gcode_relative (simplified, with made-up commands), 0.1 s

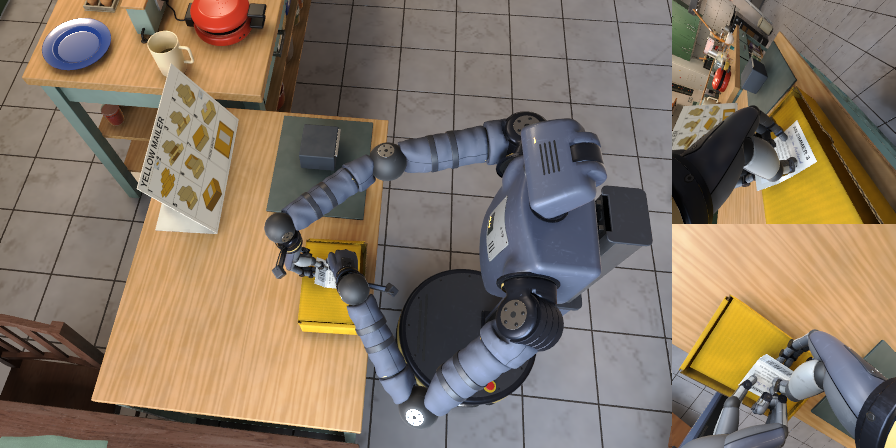R 539 70 974, -77 -1 -63, 63 6 -77, 21, tips 14 30 125, 24 64 125, 7 68 125, -10 40 65, -22 40 58. L 479 66 950, 26 1 -96, -7 100 -1, 17, tips 15 -24 124, 15 -69 126, 6 -43 74, -10 -40 66, -21 -39 60. Base. Camera 398 551 2304, 8 -42 -90, -99 -12 -3

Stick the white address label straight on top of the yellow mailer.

T1 G91 G1 X4.4 Y0.7 Z-1.5 A0.2 B-2.5 C-0.5 S19.3
T2 G91 G1 X0.0 Y0.0 Z0.0 A0.0 B0.0 C0.0 S16.1
